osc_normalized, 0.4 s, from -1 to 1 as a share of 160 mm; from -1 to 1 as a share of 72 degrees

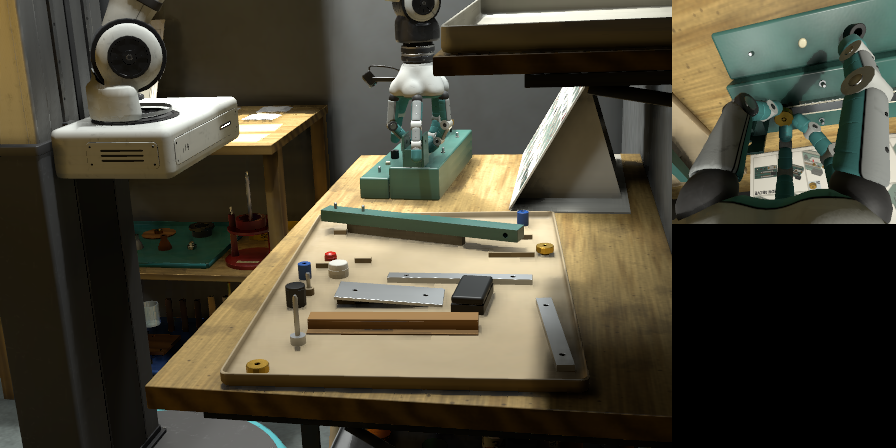R 502 229 86, 0 0 -100, 93 37 0, 18, tips 0 -17 145, 89 -29 145, 12 13 146, -8 15 146, -91 -30 144. Base. Camera 764 -1410 438, -24 93 -29, 97 24 -6

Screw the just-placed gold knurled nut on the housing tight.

[0.003, 0.001, -0.003, 0.002, 0.001, -0.178, 0.97, 0.000, -0.024, 0.022, 0.000, 0.000, 0.000, 0.000, 0.027, 0.012, -0.021, 0.006, 0.011, 0.008, 0.003, 0.003, 0.000, 0.000, 0.000]
